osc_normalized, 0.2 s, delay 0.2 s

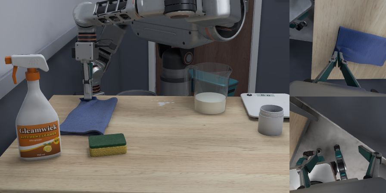R 330 -218 636, 0 0 -100, 0 -100 0, 144. L 563 108 935, 12 12 -98, 70 69 17, 3. Camera 1301 1269 1394, -61 -72 -33, -76 65 -1

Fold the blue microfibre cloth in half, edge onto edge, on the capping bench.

[0.000, 0.000, 0.000, 0.000, 0.000, 0.000, -1.00, 0.000, 0.001, 0.053, 0.000, 0.000, 0.000, 0.63]
